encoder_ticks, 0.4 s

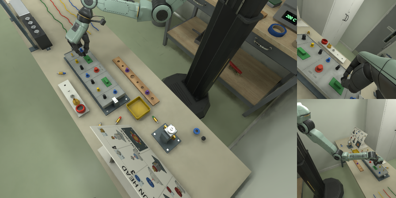R joints 24 35 69 28 -74 -44, 751 -174 115, 4 3 -100, 94 34 5, 0, tips 19 42 148, 22 68 150, 8 54 76, -13 51 67. Torso joints 755. Camera 744 554 799, -24 -41 -88, -90 44 4
2316,2441,2830,2364,1201,1548,0,19,42,148,22,68,150,8,54,76,-13,51,67,755

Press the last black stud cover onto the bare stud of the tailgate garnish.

2333,2572,2579,2351,1339,1544,0,21,58,143,24,52,144,8,53,76,-13,51,68,755
